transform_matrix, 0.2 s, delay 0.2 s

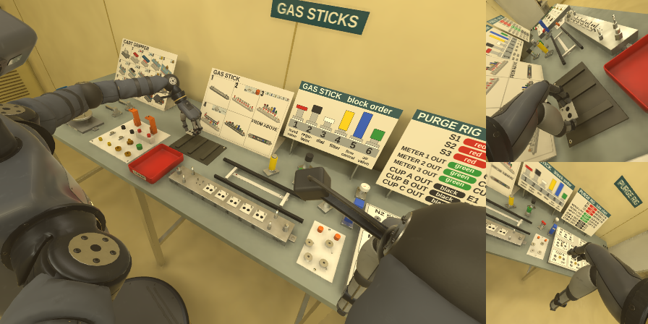R 351 -492 1207, 0 0 -100, 100 0 0, 96, tips 15 -12 123, 21 106 124, 4 106 125, -13 107 122, -28 104 102. L 612 315 896, 0 0 -100, -25 97 0, 33, tips 15 -22 124, 23 -71 125, 6 -71 125, -10 -40 60, -21 -39 54. Base. Camera 117 -455 1520, 56 49 -66, 71 -70 8
right matrix: 0.000 1.000 -0.001 0.351 1.000 0.000 0.000 -0.492 0.000 -0.001 -1.000 1.207; gripper: 0.096; thumb: 0.015 -0.012 0.123; index: 0.021 0.106 0.124; middle: 0.004 0.106 0.125; ring: -0.013 0.107 0.122; little: -0.028 0.104 0.102
left matrix: -0.969 -0.248 0.002 0.612 -0.248 0.969 0.001 0.315 -0.002 0.000 -1.000 0.896; gripper: 0.033; thumb: 0.015 -0.022 0.124; index: 0.023 -0.071 0.125; middle: 0.006 -0.071 0.125; ring: -0.010 -0.040 0.060; little: -0.021 -0.039 0.054
base: 0.000 0.000 0.000

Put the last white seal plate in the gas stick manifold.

right matrix: 0.000 1.000 0.000 0.351 1.000 0.000 0.000 -0.492 0.000 0.000 -1.000 1.207
left matrix: -0.969 -0.248 0.000 0.566 -0.248 0.969 0.000 0.239 0.000 0.000 -1.000 0.913; gripper: 0.019; thumb: 0.016 -0.037 0.121; index: 0.022 -0.062 0.123; middle: 0.006 -0.065 0.123; ring: -0.010 -0.042 0.057; little: -0.021 -0.040 0.053
